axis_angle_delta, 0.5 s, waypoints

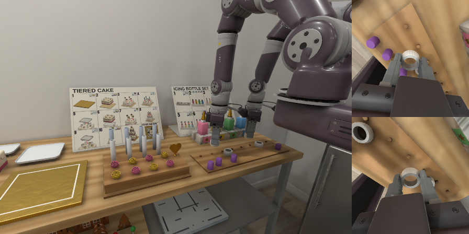R 364 -7 88, 0 0 -100, 82 -58 0, 37. L 353 196 89, 0 0 -100, 75 -66 0, 37. Base. Camera -160 608 376, 87 -39 -29, -40 -92 3

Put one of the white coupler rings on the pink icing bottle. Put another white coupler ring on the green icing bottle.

right position: 9.6 -1.7 8.2; rotation: 0.00 0.01 1.00 25.6; gripper: 0.1
left position: 9.7 -2.9 8.2; rotation: 0.00 0.02 1.00 25.9; gripper: 2.7
base: 0.0 0.0 0.0
